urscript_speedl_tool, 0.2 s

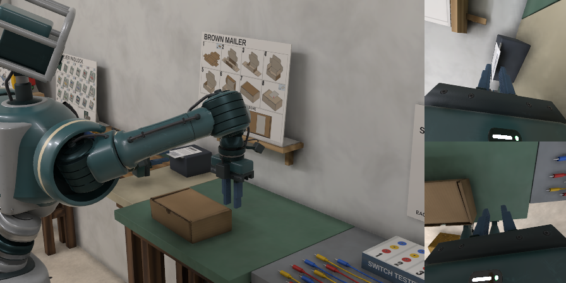R 38 635 1500, 0 100 0, 71 0 -70, 26. L -181 691 2055, 83 5 55, -4 100 -3, 18. Base. Camera 768, -1 30 95, 100 2 0

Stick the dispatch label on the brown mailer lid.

speedl(in_tool([0.000, 0.000, 0.000, 0.00, 0.00, 0.00]), a=5) # right
rq_move(195) # right
speedl(in_tool([0.004, -0.004, 0.069, 0.00, 0.00, 0.00]), a=5) # left
rq_move(212) # left
set_base([0.000, 0.000, 0.00])
